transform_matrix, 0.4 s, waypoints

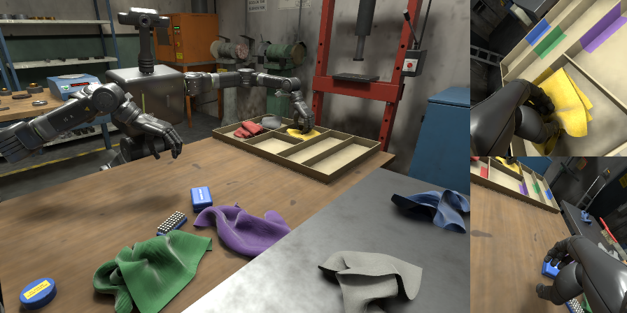R 472 -197 933, 9 10 -99, 64 76 13, 40, tips 15 19 124, 21 74 125, 4 74 125, -13 75 122, -28 77 109. L 520 498 833, -5 1 -100, -98 17 5, 18, tips 16 -30 124, 21 -63 124, 4 -63 125, -13 -62 121, -28 -63 109. Base. Camera 1161 -597 1272, -64 65 -42, 72 70 -2
right matrix: -0.764 0.639 0.089 0.472 0.645 0.757 0.101 -0.197 -0.003 0.134 -0.991 0.933; gripper: 0.040; thumb: 0.015 0.019 0.124; index: 0.021 0.074 0.125; middle: 0.004 0.074 0.125; ring: -0.013 0.075 0.122; little: -0.028 0.077 0.109
left matrix: -0.171 -0.984 -0.051 0.520 -0.985 0.171 0.011 0.498 -0.002 0.052 -0.999 0.833; gripper: 0.018; thumb: 0.016 -0.030 0.124; index: 0.021 -0.063 0.124; middle: 0.004 -0.063 0.125; ring: -0.013 -0.062 0.121; little: -0.028 -0.063 0.109
base: 0.000 0.000 0.000

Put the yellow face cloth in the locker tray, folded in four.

right matrix: -0.764 0.639 0.089 0.472 0.645 0.757 0.101 -0.197 -0.003 0.135 -0.991 0.932; index: 0.021 0.073 0.125; ring: -0.013 0.074 0.122
left matrix: -0.170 -0.985 -0.018 0.512 -0.985 0.170 0.003 0.501 0.000 0.018 -1.000 0.831; gripper: 0.047; thumb: 0.016 -0.013 0.124; index: 0.020 -0.079 0.124; middle: 0.004 -0.080 0.125; ring: -0.013 -0.075 0.121; little: -0.028 -0.077 0.109
